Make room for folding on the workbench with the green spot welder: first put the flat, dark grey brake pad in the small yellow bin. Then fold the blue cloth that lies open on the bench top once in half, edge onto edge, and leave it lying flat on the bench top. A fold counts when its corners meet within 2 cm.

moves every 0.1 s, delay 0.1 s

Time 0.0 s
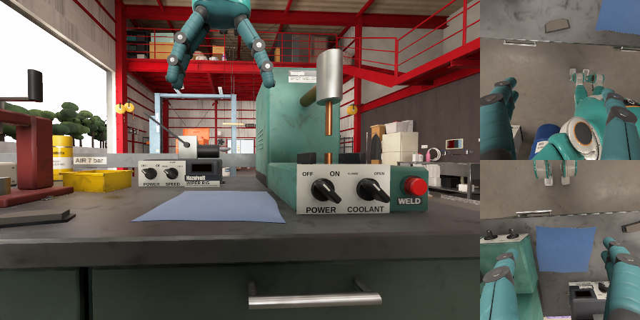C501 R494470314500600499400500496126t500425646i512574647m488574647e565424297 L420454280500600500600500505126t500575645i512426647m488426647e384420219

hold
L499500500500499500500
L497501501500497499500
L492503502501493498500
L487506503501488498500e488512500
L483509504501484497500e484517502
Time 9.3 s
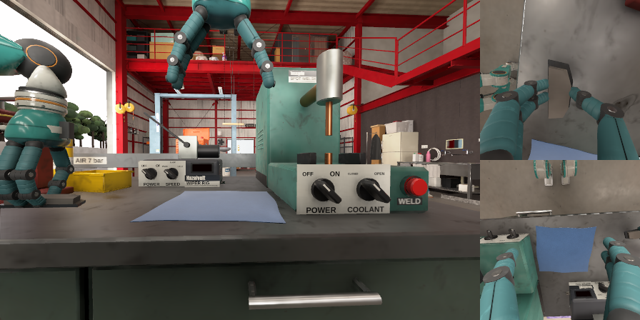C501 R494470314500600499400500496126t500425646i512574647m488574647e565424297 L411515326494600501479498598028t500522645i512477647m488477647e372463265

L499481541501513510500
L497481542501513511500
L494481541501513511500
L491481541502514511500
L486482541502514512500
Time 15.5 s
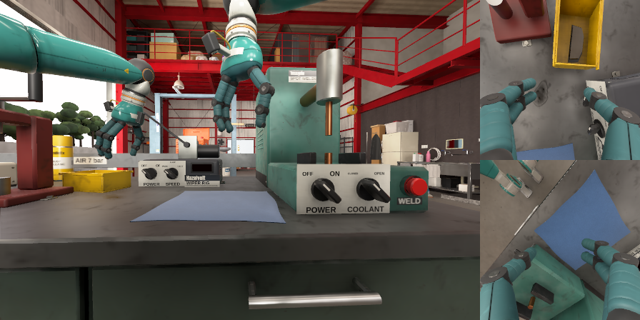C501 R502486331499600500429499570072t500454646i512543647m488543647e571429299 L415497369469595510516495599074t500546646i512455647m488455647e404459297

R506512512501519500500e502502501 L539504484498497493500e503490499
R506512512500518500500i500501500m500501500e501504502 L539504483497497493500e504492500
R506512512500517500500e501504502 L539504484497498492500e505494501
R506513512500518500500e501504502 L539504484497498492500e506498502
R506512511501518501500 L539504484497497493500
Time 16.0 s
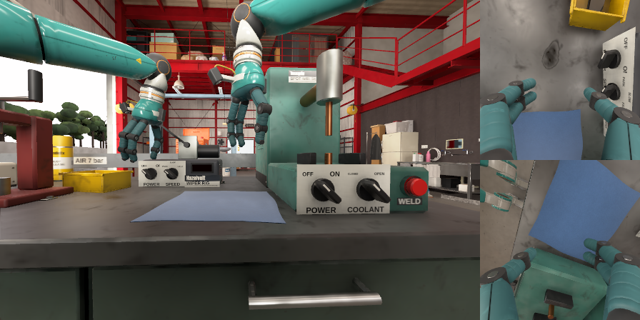C501 R505493337500600501458499591073t500454645i512545647m488545647e571431300 L437499360482598505511497599074t500546646i512455647m488455647e407455297

R505513510501518501500 L539503484498497493500
R505514510500518500500 L538505484497497493500
R504514509500518500500 L537509485497497492500
R504515508501517500500 L534514486497497492500
R505519508501514500500e499505503 L526519488498498494500
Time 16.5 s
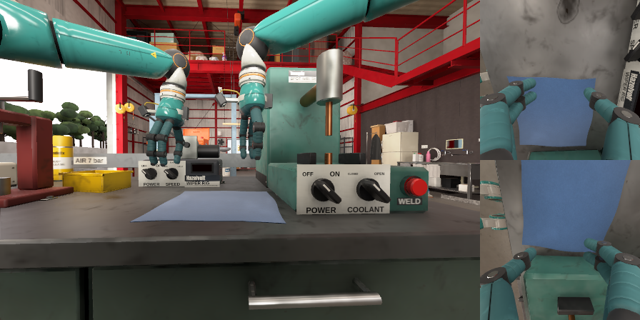C501 R508500343500600502492498600073t500454645i512545647m488545647e571434302 L459503352495600499505501600074t500546646i512455647m488455647e410459300

R504525508500509500500e499508504 L519524492
R503531508500504500500e499512506 L512527496
R503534506e500515507 L506528498500500499500
R502529503e500514506 L502522499
R500521501e501509503 L500514499
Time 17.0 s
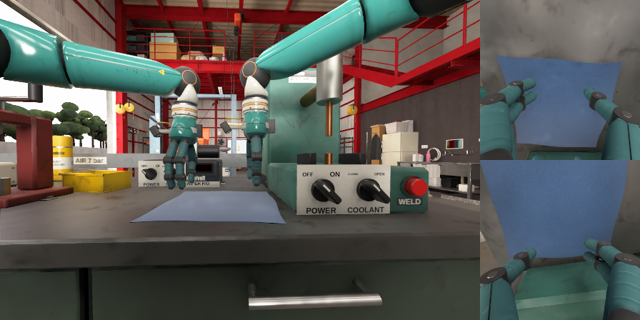C501 R510516346501600502504498600073t500454645i512545647m488545647e571441305 L467517348499600498504502600074t500546646i512455647m488455647e411466301

R499511500 L500507499
hold
hold
hold
R500502499
R498507498
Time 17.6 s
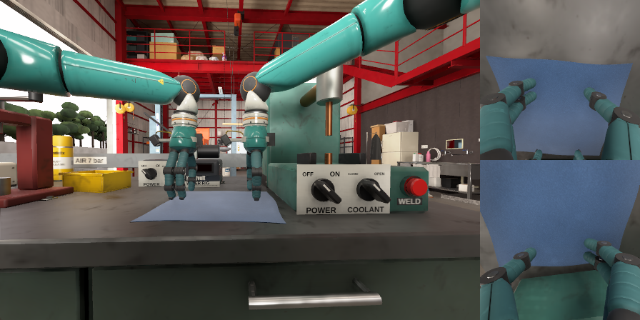C501 R510520347500600502503498600073t500454645i512545647m488545647e571442306 L467519348500600498504502600074t500546646i512455647m488455647e410466301

R497511498
R498512499
R499511499
R499508500
R500507500
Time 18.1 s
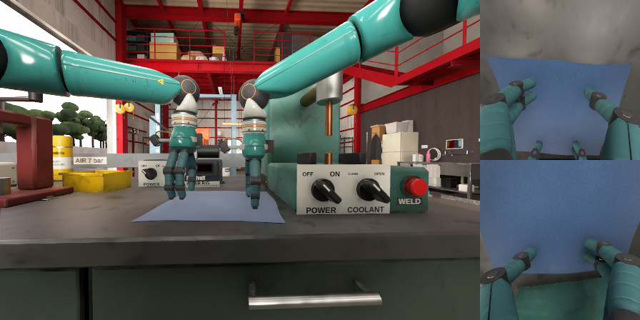C501 R509525346500600502503498600073t500455645i512545647m488545647e570445307 L467519348500600498504502600074t500546646i512455647m488455647e410466301

R500506500t500499501 L500501501
R500505500
R500504500
Rt500505501i500495500m500495500
hold
R500504500t500505500i500495500m500495500
